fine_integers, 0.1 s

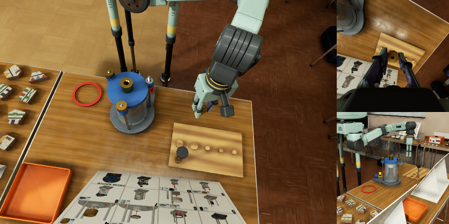R 620 257 956, 0 0 -100, -33 94 0, 27. Base. Camera 883 134 1457, -43 4 -90, -8 99 8
61996,25741,95635,-5278,30928,44,2748,0,0,0

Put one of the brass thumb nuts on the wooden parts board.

62560,26952,94076,-2728,31260,21,1785,-13,4,0
